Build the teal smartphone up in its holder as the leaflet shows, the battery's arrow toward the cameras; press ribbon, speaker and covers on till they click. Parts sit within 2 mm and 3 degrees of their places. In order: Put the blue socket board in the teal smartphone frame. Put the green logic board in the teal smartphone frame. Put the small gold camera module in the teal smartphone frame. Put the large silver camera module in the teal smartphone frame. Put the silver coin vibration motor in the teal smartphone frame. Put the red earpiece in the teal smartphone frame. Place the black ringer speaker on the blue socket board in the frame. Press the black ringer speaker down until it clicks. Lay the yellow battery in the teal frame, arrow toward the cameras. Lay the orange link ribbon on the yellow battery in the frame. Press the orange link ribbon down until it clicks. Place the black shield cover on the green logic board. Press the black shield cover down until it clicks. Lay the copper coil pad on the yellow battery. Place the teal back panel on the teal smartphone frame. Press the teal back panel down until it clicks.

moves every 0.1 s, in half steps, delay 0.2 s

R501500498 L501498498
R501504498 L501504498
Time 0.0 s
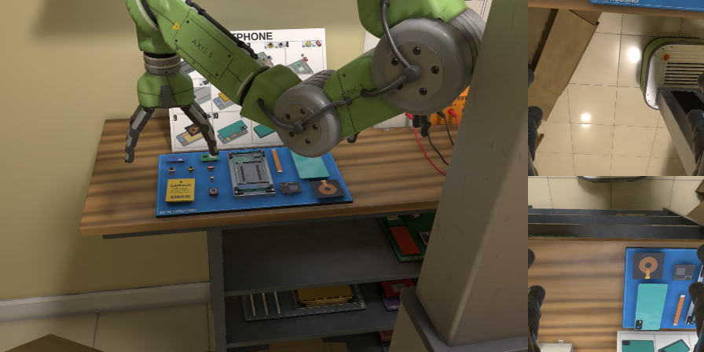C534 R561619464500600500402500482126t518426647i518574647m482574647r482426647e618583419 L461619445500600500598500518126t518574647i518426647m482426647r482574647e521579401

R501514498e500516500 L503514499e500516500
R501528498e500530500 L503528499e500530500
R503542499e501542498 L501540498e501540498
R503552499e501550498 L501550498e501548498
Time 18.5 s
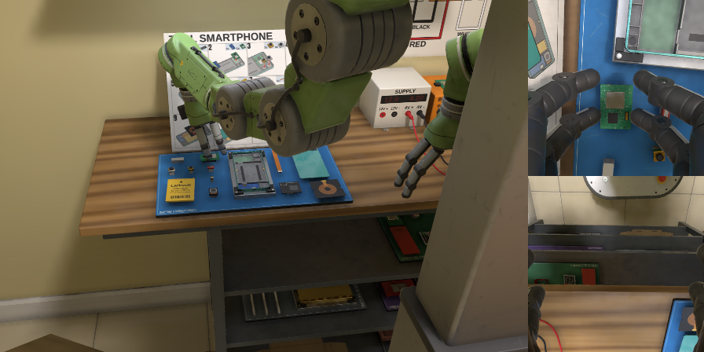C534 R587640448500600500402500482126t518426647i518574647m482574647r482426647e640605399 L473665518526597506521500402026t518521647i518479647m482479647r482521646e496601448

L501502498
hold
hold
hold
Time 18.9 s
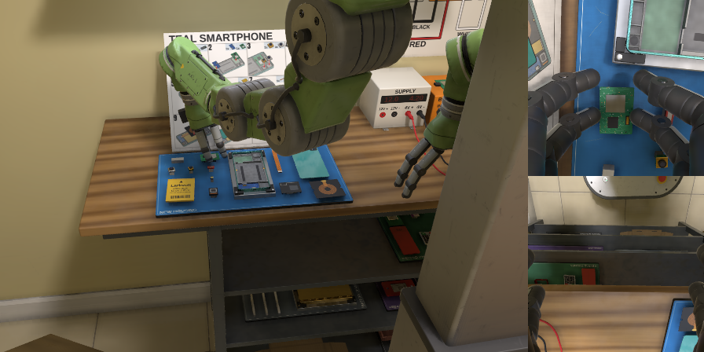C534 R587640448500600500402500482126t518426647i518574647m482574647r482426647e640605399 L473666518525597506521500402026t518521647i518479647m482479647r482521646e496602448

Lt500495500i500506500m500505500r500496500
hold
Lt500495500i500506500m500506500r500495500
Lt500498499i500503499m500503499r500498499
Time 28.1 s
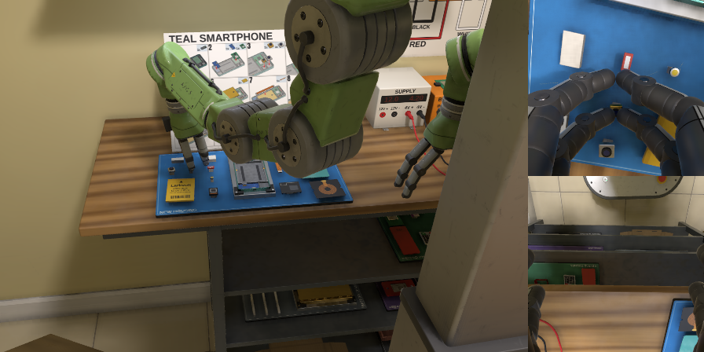C534 R587640448500600500402500482126t518426647i518574647m482574647r482426647e640605400 L463665504517598506532500405000t518506647i518492647m482492647r482508647e497606438

L501498498t500495497i500509495m500508496r500492496
L501496498
L501492498t500495497i500509495m500510495r500491495
L501488498t500494497i500510495m500511495r500489495
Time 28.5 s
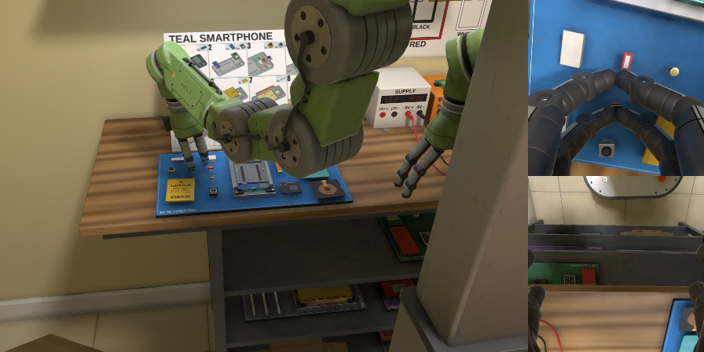C534 R587640448500600500402500482126t518426647i518574647m482574647r482426647e640605400 L463665504517598506532500405000t518506646i518494646m482493647r482508647e497606438

Re500498500 L501484498t500493496i500511495m500512494r500488494e499502502
L501480498t500492496i500512494m500513493r500487493
L501476498t500491496i500514494m500515493r500485493
L503478499t500490496i500515493m500516492r500484492
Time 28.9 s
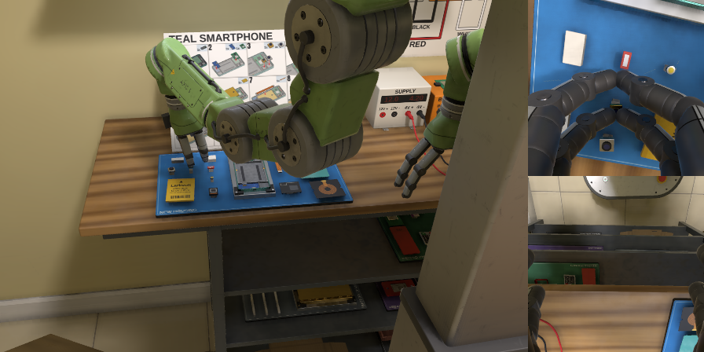C534 R587640448500600500402500482126t518426647i518574647m482574647r482426647e640605399 L463661504516598506532500405000t518505646i518494646m482493647r482508646e497606438

L503480499t500489495i500516492m500517491r500483491
L501488498t500489494i500517491m500519490r500482491
Lt500488494i500518490r500481490
hold
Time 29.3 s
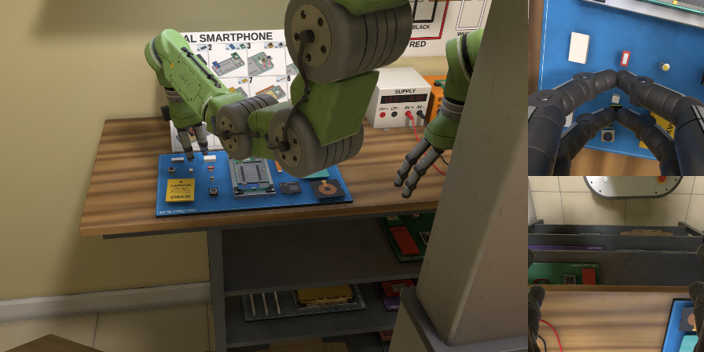C534 R587640448500600500402500482126t518426647i518574647m482574647r482426647e640605399 L463658504516598506532500405000t518505646i518494646m482493647r482508646e497605438

hold
L517492503500502500500
L537488507500504500500
L567488512500508500500
L590492519500512500500
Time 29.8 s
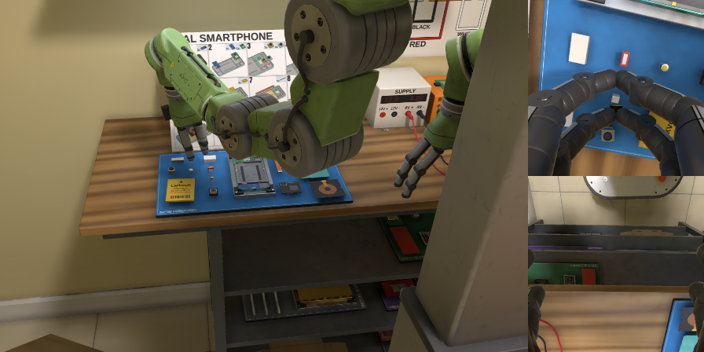C534 R587640448500600500402500482126t518426647i518574647m482574647r482426647e640605399 L465657505517598506531500405000t518505646i518494646m482493647r482508646e499604438

L603498522500514500500
L604502523500514500500
L603508522500514500500e540512502
L595514519501512498500e535514504
